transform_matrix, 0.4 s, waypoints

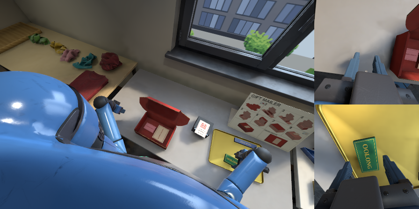R 402 -387 813, 0 0 -100, 100 -9 0, 76. L 361 440 924, 37 -2 -93, -6 -100 0, 34. Base. Camera 93 30 1661, 48 23 -85, 43 -90 0
right matrix: 0.088 0.996 0.004 0.402 0.996 -0.088 -0.001 -0.387 -0.001 0.004 -1.000 0.813; gripper: 0.076
left matrix: 0.925 -0.059 0.375 0.361 -0.055 -0.998 -0.021 0.440 0.375 -0.001 -0.927 0.924; gripper: 0.034
base: 0.000 0.000 0.000

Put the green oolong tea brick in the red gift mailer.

right matrix: 0.087 0.996 0.015 0.404 0.989 -0.088 0.117 -0.385 0.118 0.004 -0.993 0.783
